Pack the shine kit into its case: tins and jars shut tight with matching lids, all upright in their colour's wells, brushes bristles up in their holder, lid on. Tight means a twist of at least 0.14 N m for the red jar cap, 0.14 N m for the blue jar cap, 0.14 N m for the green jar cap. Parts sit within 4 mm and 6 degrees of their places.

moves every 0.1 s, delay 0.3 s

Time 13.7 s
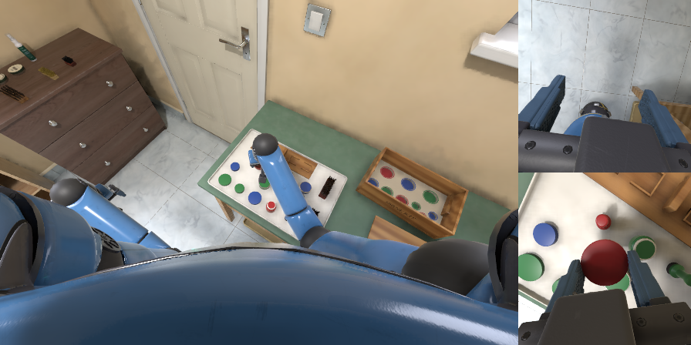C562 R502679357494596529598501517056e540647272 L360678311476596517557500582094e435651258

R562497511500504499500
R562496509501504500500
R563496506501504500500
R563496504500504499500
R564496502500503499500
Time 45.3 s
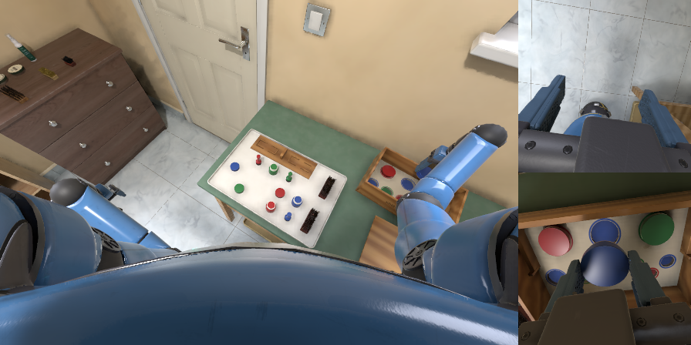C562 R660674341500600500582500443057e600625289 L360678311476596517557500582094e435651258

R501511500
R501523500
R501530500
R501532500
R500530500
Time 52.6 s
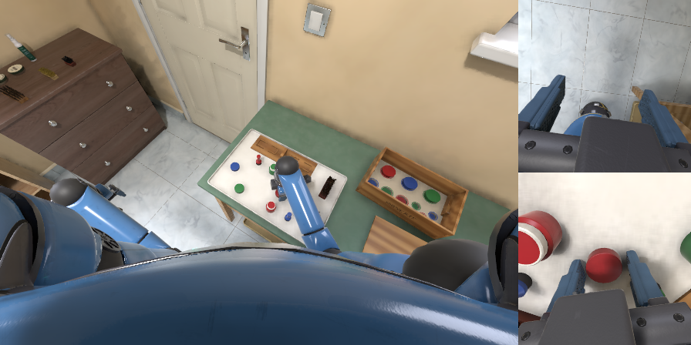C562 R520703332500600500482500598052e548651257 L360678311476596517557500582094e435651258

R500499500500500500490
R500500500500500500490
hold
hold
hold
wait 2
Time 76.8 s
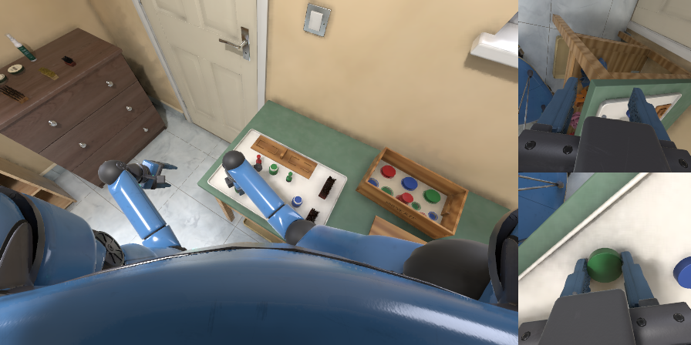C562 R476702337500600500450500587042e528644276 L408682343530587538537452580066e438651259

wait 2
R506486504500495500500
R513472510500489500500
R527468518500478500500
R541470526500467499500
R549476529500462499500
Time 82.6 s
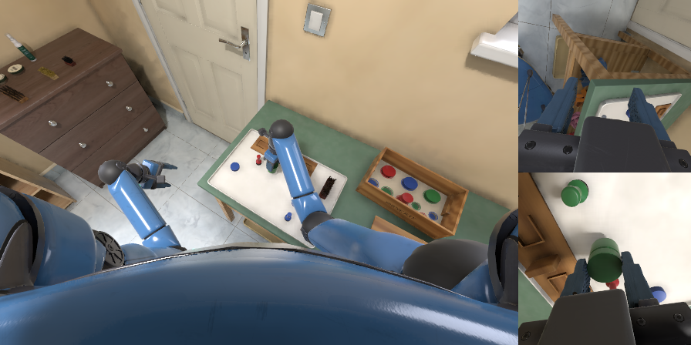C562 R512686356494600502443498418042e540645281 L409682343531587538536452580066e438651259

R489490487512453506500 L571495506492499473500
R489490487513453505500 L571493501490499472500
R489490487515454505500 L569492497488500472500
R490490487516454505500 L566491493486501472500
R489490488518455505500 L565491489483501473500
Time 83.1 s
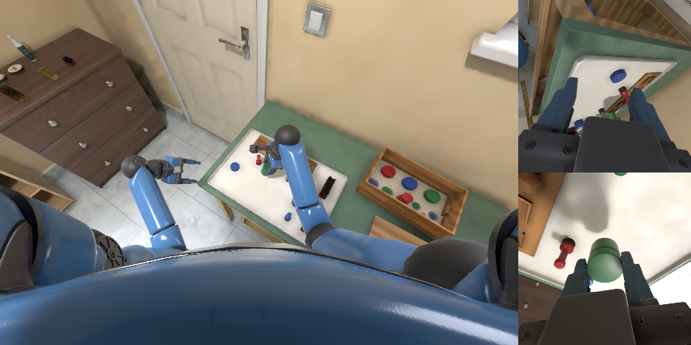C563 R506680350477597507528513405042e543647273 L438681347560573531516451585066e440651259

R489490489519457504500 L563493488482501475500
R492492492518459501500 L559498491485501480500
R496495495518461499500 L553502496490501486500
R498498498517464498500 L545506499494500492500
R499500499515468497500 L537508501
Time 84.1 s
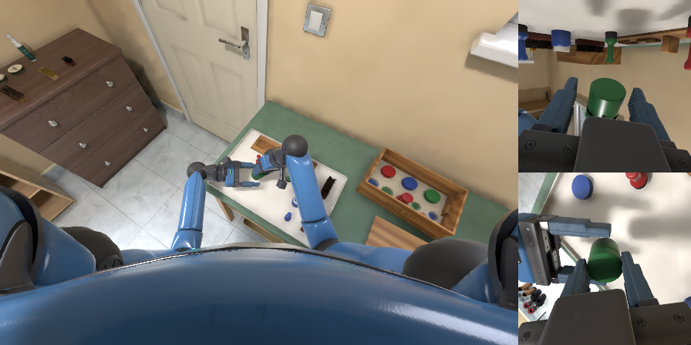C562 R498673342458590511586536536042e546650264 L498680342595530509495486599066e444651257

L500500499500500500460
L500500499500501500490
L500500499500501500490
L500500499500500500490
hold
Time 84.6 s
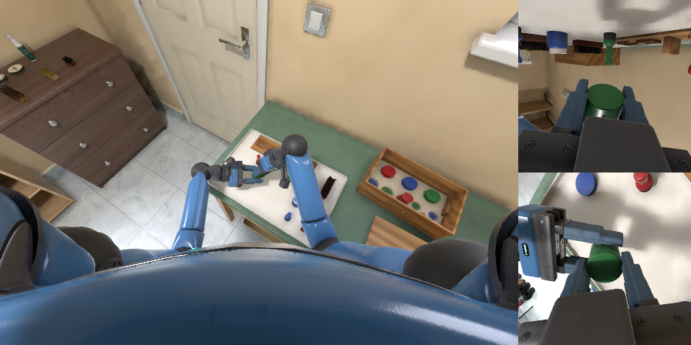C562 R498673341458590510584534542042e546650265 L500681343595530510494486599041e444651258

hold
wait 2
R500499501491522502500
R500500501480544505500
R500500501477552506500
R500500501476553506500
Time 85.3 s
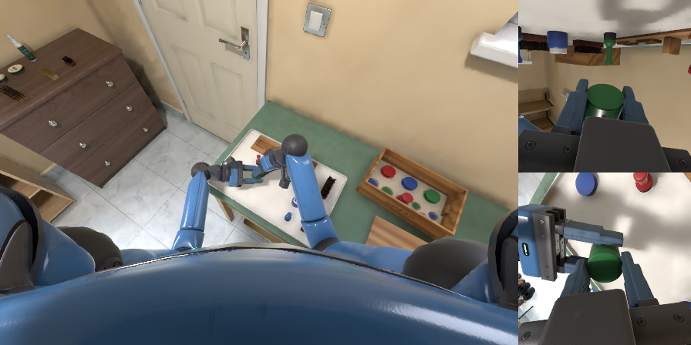C562 R498673341458590510584534542042e546650265 L500681343595530510495486599041e444651258

R500500500476553507500
R500500500477552507500
R500499501478549506500
R500499501480544506500
R500499501484535505500
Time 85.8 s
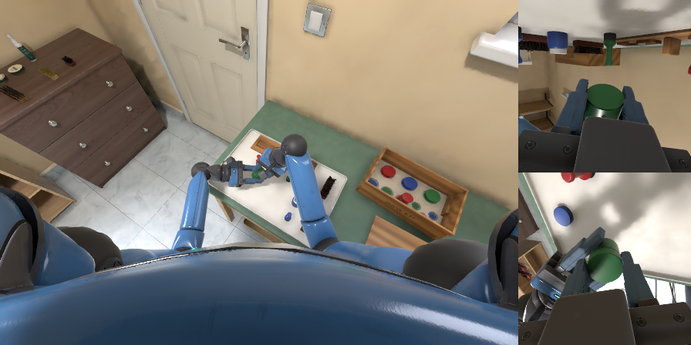C562 R498673341458590510574540445042e546650265 L500681342595531510495486599041e444651258

R500499500488527504500
R500499500490525504500
R500500500490524503500
R500500501490523503500
R500499501490524503500
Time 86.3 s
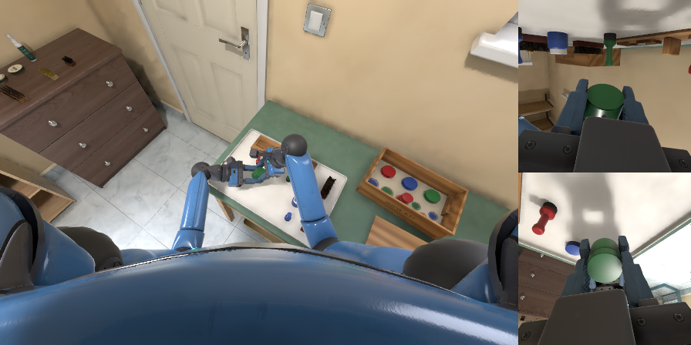C562 R498673341458590510510515402042e546650265 L500681342595531509495485599041e444651258

R500499501490524503500
R500499501491523503500
R500499500501498500500 L500500500500500500500
hold
R500500499 L500500499
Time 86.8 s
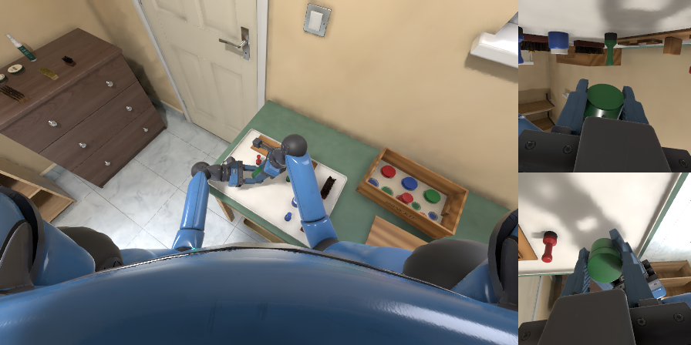C562 R498673341458590510466495406042e546650265 L500681342595531509496485599041e444651258

hold
hold
L500500500500501500523
hold
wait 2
R500499500500499500500
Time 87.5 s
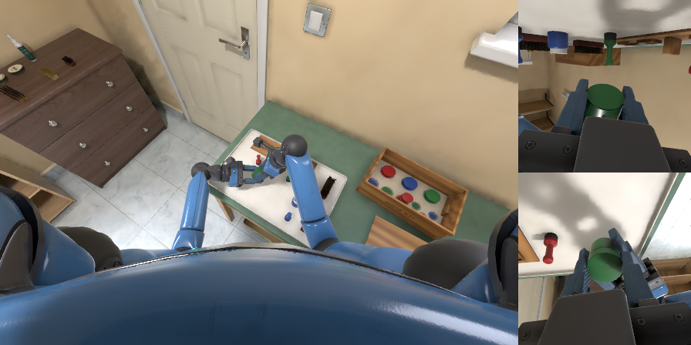C562 R498673341458590510467495406042e546650265 L500681342595530509495486599041e444651258

hold
hold
hold
R516498503500500498500 L486494498
R534497506499500497500 L469489496
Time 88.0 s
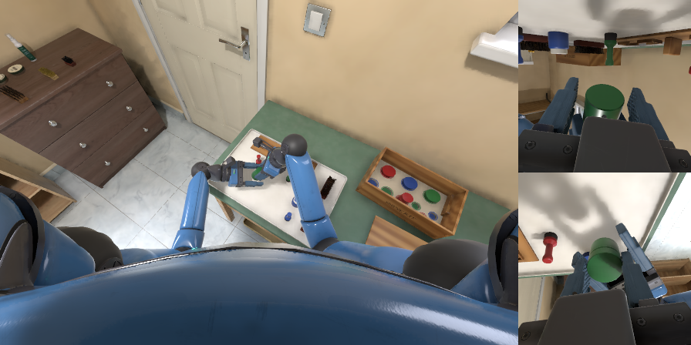C562 R498673341458590510468495405042e546650265 L500681342595531509495486599064e444651258

R549496510499500496500 L456488496502500502500
R559496512499500494500 L448490499505500506505
R564496511501500494500 L444497505511499514500
R564497509504500494500 L443504512516499520500
R565496507506501493500 L441507513518499524500
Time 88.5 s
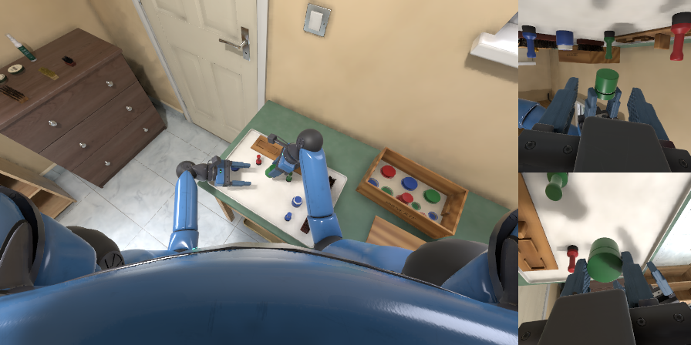C562 R515672345462592509468496405042e548650266 L485677341594533510496483598064e443651257

R566495505507501492500 L439508512517499526505
R567496503507501492500 L436508508514499527497
R567497501506501491500 L433508505512500528500
R566496499504501490500 L431507499510501528500
R566495497503501489500 L432505493508501527500
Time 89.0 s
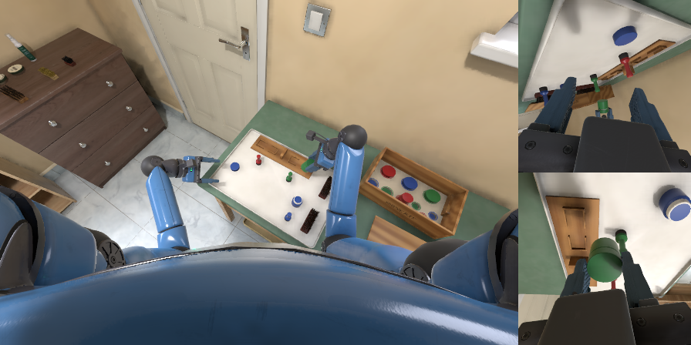C562 R551670349474595518467509406042e554649268 L452679347574562526507455589069e441651259

R565496493502501489500 L440503490506501524500
R565496491500502489500 L450501489504501520500
R566497488498502489500 L464500493503501514500
R566498485497502490500 L477500497502500509500
R565499482495502492500 L489501499
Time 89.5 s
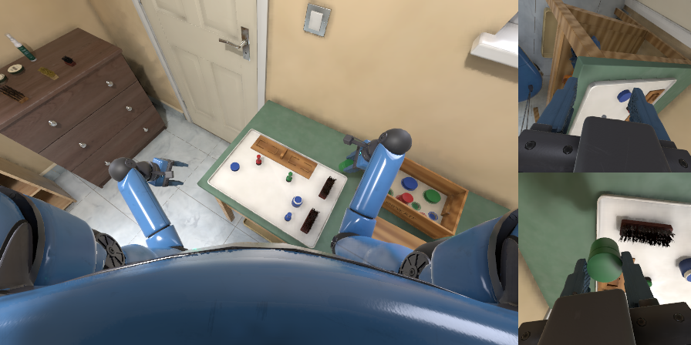C562 R587668347491597524468520407042e561649268 L418682344540584537531450581066e439651259

R564499480494502493500 L496501499
R558500481494501494500
R549501483494501496500
R534500487495501497500
R521499492497500498500
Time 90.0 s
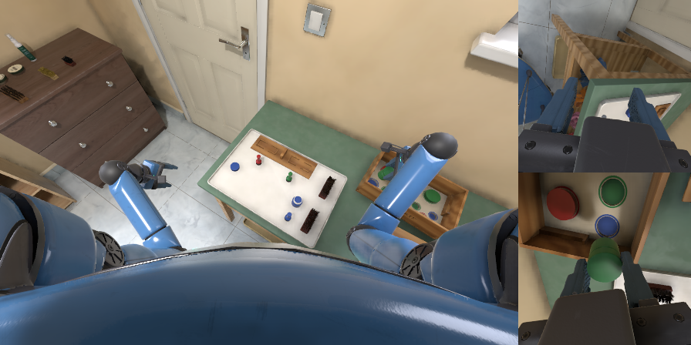C563 R622668337506598516468517407042e571646272 L409682343530587539537452580066e438651259

R509500496498500499500
hold
R500499500
hold
hold
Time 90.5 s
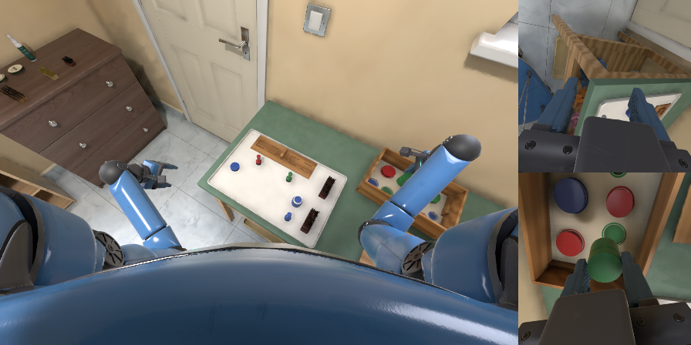C562 R636668332510599509468512406042e579643275 L409682343530587539537452580066e438651259

hold
R498512500497500503500
R496524499494500506500
R496530499494500506500
R498532499495500505500
R499530499
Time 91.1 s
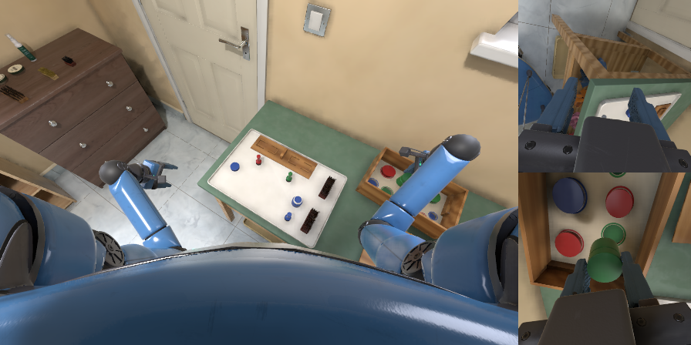C562 R636670332508599507467510406042e579643276 L409682343530587539537452580066e438651259

R500525500
R499517500500500500500
R499510500
R500504500
hold
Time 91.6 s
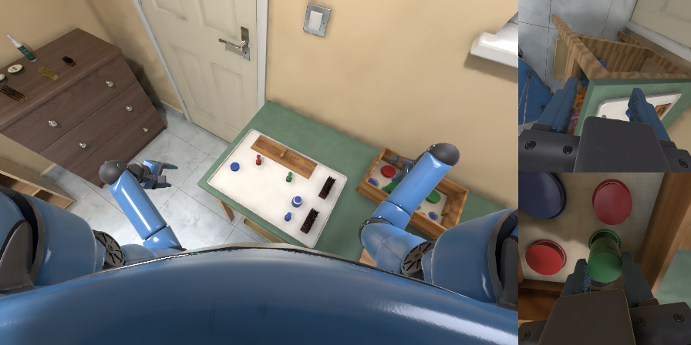C563 R634687332501600500467500406042e579643276 L409682343530587539537452580066e438651259

hold
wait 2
R499502500
R499505500
R500505500
R500503500
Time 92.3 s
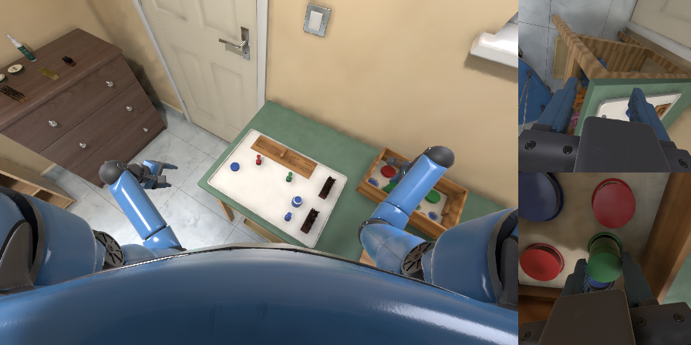C562 R634690332500600500467500406042e579643276 L409682343530587539537452580066e438651259

hold
hold
hold
R500502499
R500504499500501500514
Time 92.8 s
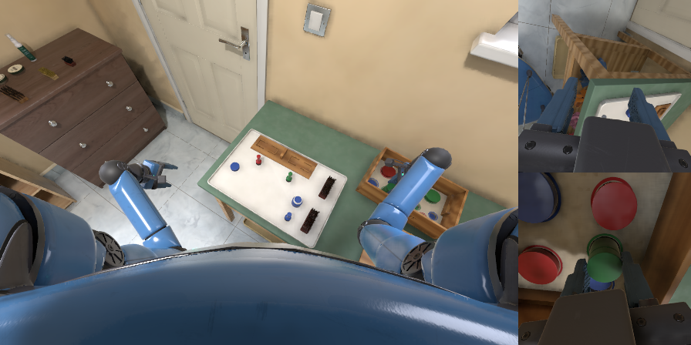C562 R634692332500600500467500406042e578643275 L409682343530587539537452580066e438651259

R500503499500501500509
hold
hold
hold
hold
R500497500
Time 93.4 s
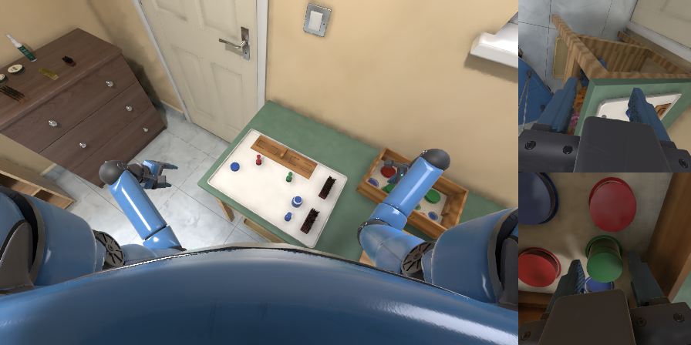C562 R634693332500600500466500406056e578643275 L409682343530587539537452580066e438651259

R500484501500499500500
R497470503500497500500
R484466510501487500500
R469470517500476500504
R456482523500466500500
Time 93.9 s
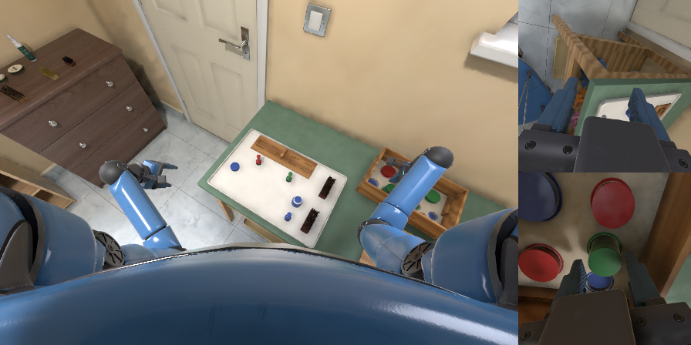C562 R634688332501600500467500405051e579643275 L409682343530587539537452580066e438651259

R449493527501459499500
R445499528501457499500
R443500526501457499500
R442502524500458500500
R441503522500458500500
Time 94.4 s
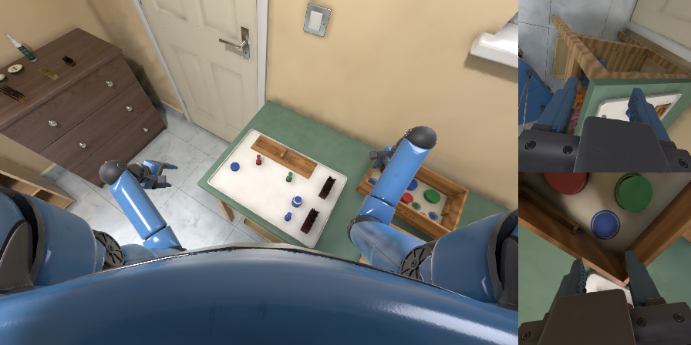C562 R613677344502600502525501403055e572644278 L409682343530587538537452580066e438651259

R440503520499458500500
R439503518498459500500
R439503516498459501500
R440504514498459501500
R440504513499460501500
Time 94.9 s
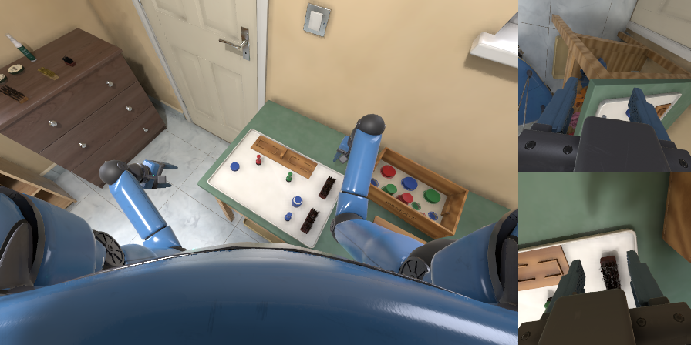C562 R580679356501600502588500452055e561645281 L409682343530587539537452580066e438651259

R439503512500460501500
R438502510500460501500
R438502509500460501500
R438502507500460501500
R438500505500460501500
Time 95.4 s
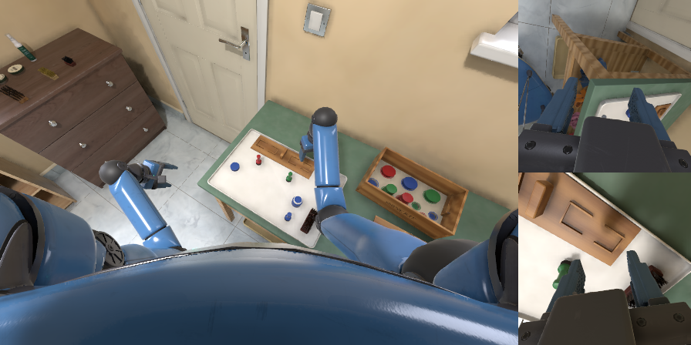C562 R546681364500600500596500529055e551643286 L409682343530587539537452580066e438651259

R440495502501460500500
R440491499501461500500
R440492498500461501500
R440498497500461501500
R442513496500463501500
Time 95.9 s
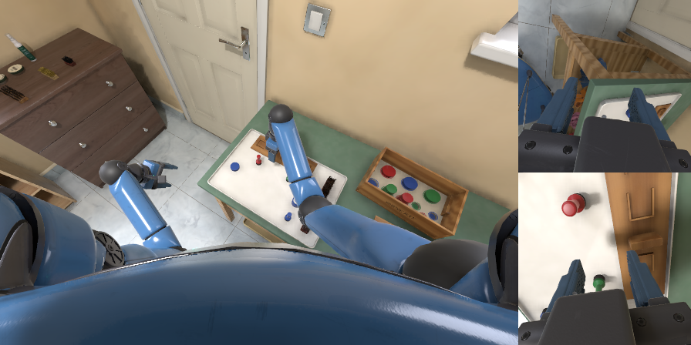C563 R512680366501600500548499588055e538639292 L409682343530587538537452580066e438651259

R447528495500466500500
R455533495500471500500
R463532495500476501500
R475524497500483501500
R486515499501490501500
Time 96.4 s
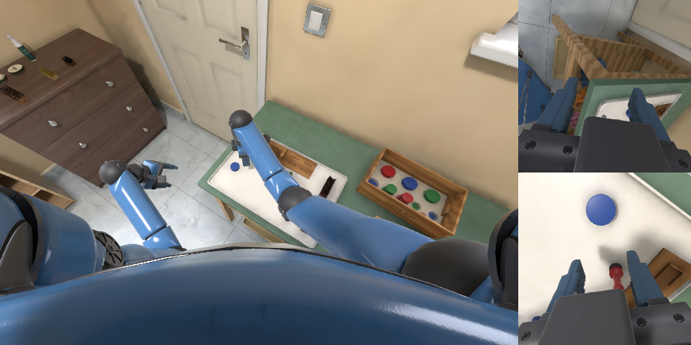C562 R480687364501600500480501598055e523632296 L409682343530587539537452580066e438651259

R494507500501496501500
R499502500
hold
R501500500500500500500
hold
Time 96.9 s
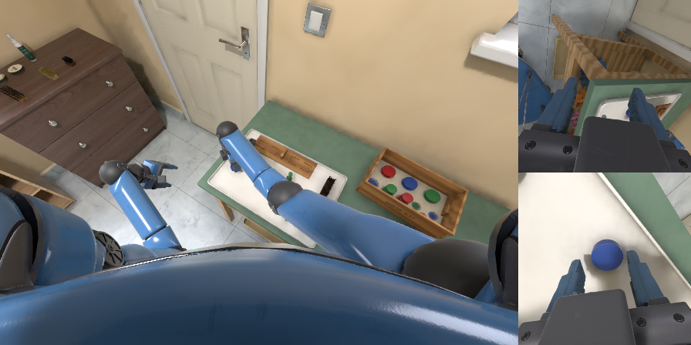C562 R470696363500600500458500591055e516627298 L409682343530587539537452580066e438651259

R500501500
R500507501
R499514501
R499514501
R499509500
R499504500
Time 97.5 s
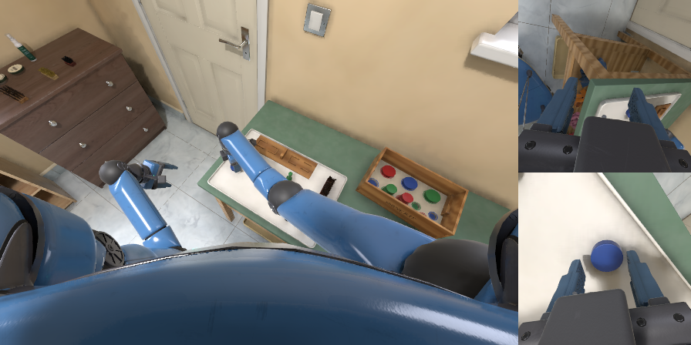C562 R470698363500600500458500591055e516627299 L409682343530587539537452580066e438651259

hold
hold
R500500500500500500460
R500500500500500500460
R500499500500500500460
hold
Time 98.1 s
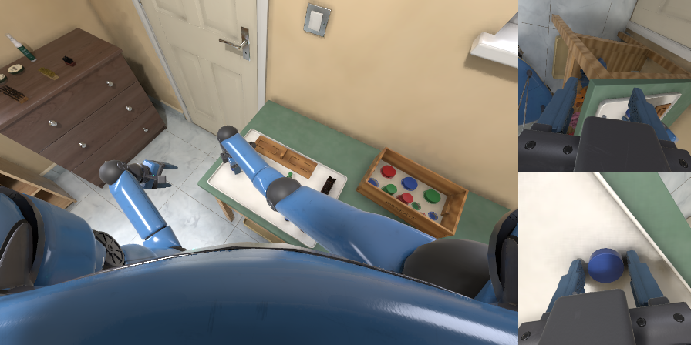C562 R470703364500600500458500591055e514625300 L409682343530587539537452580066e438651259

hold
hold
R500500500500500500460
R500500500500500500490
R500500500500500500490
R500500500500500500490
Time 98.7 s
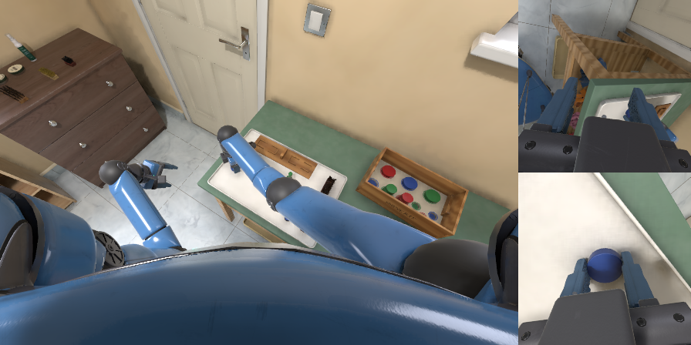C562 R470702364500600500458500591042e514625300 L409682343530587539537452580066e438651259

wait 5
R505485498500498500500
R511470495500496501500
R523465490500491501500
R534464486500487500500
R544469480499483499500
R550477475499481499500
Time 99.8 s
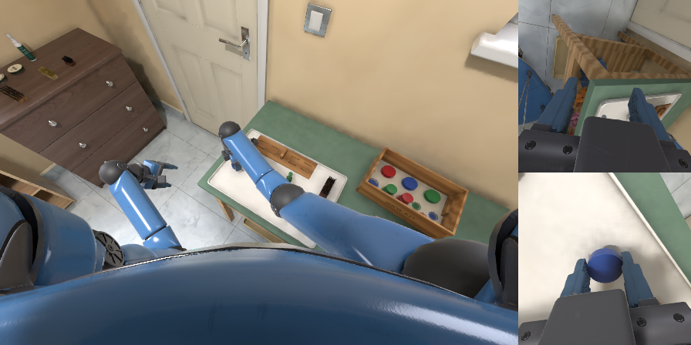C563 R473694362499600500454499589042e518629297 L409682343530587538537452580066e438651258

R552489471499479499500
R552500468500478499500
R552505467501477500500
R551505466502477500500
R551503464503477500500
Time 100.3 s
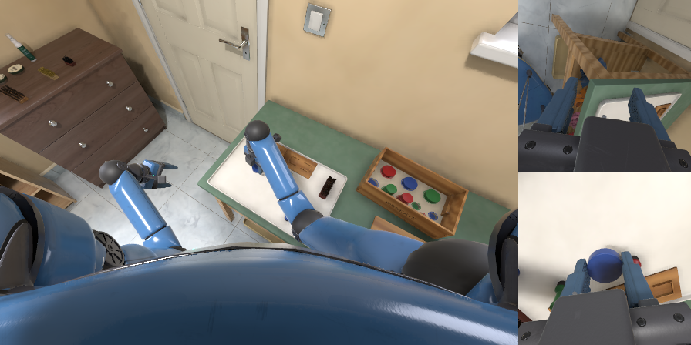C562 R498682349499600501426499567042e533642282 L409682343530587539537452580066e438651259

R550501463503477499500
R545501464501478498500
R538502468500481498500
R528502476500486498500
R518502485500491498500
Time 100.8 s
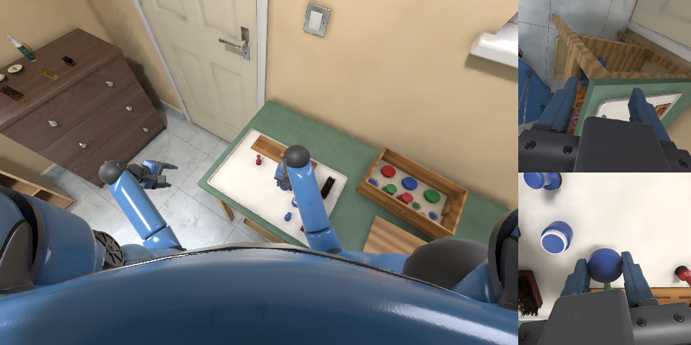C562 R526683330498600505405496530042e548651258 L409682343530587539537452580066e438651259

R509501493499495499500
hold
hold
R500509499498501499500
R501517498496501499500
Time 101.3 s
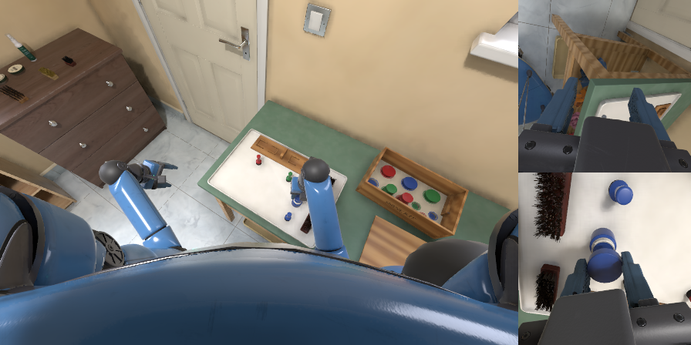C562 R537684321499600504401499510042e552652244 L409682343530587539537452580066e438651259

R501517499
R500514500499500500500
R500511499
R500507500
R500503500
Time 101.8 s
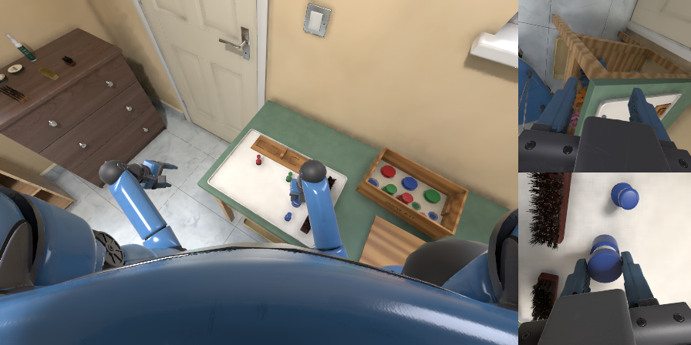C562 R537691320500600500401500511042e552652244 L409682343530587539537452580066e438651259

hold
hold
R499503500500524500500
R499504500500549500500
R499504500500557501500
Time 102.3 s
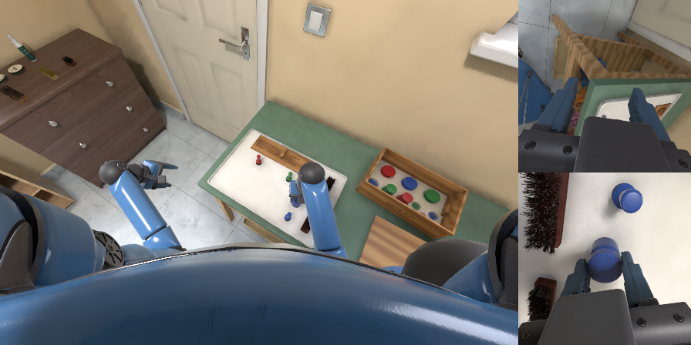C562 R537693320500600500401500511042e552652244 L409682343530587539537452580066e438651259

R500504500500557501500
R500504500500557500500
R500504500500557500500
R500504500500558501500
R500505500500558501500
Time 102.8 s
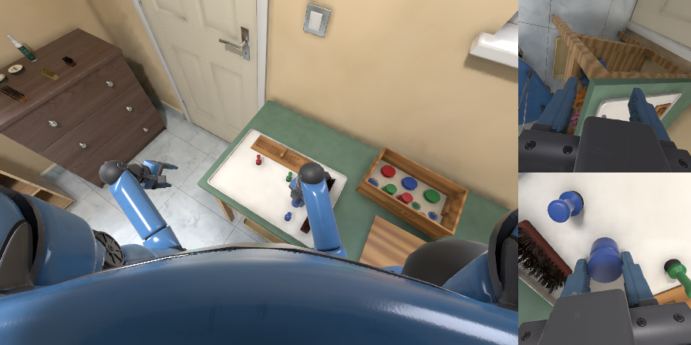C562 R537693321500600500448500585041e552652244 L409682343530587539537452580066e438651259

R500505500500557500500
R500505500500557500500
R500504500500558500500
R501504501500558500500
R501504500500557500500
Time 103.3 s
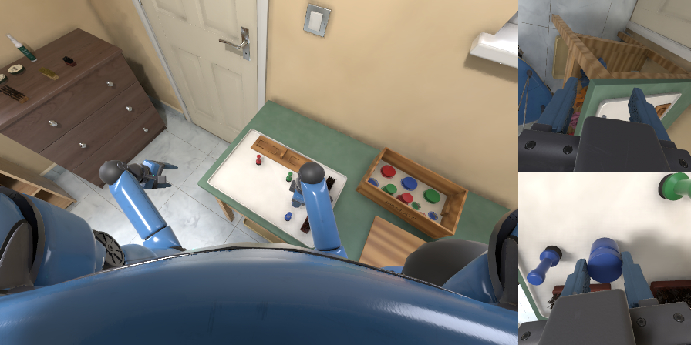C562 R537693321500600500551500586041e552652244 L409682343530587539537452580066e438651259

R501505500500557500500
R501505500500558500500
R501505500500558500500
R501505500500557500500
R501505500500557500500
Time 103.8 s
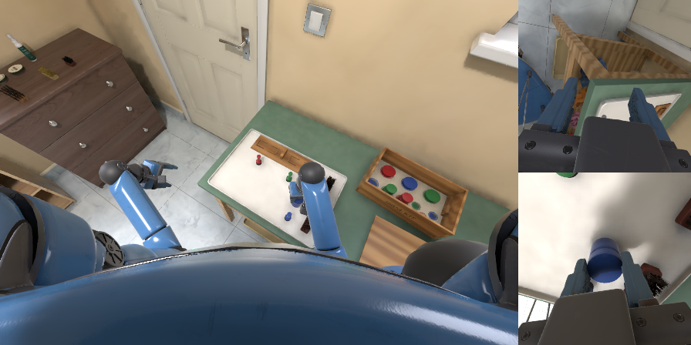C562 R537694321500600500600500494041e552652244 L409682343530587539537452580066e438651259

R501505500500558500500
R501505500500558500500
R501505500500557500500
R501505499500558500500
R501505499500558500500
